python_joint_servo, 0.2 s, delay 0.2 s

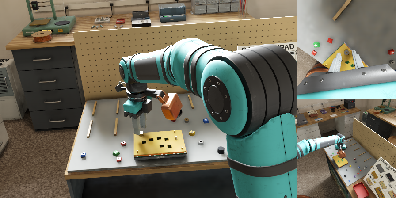R joints 2 17 95 0 68 141, 806 -25 804, 0 0 -100, 60 -80 0, 33. Base. Camera -30 287 1412, 81 -34 -49, -42 -91 -6
arm.servo_j([0.034, 0.296, 1.660, 0.002, 1.181, 2.462])
arm.gripper.move(0.033)
base.move(0.000, 0.000, 0.000)

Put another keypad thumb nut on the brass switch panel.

arm.servo_j([0.035, 0.294, 1.653, 0.003, 1.193, 2.086])
arm.gripper.move(0.030)
